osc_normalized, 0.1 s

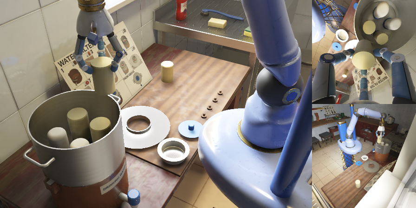R 415 283 409, 0 -2 -100, 94 34 -1, 52, tips 0 -35 146, 29 16 146, -29 17 146. Base. Camera -148 672 805, 54 -57 -62, -73 -68 -1

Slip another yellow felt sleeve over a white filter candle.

[-0.038, 0.114, -0.002, -0.005, 0.000, 0.023, 0.48, 0.000, 0.000, 0.000, 0.000, 0.000, 0.000, 0.000, 0.000, 0.000, 0.000, 0.000, 0.000]
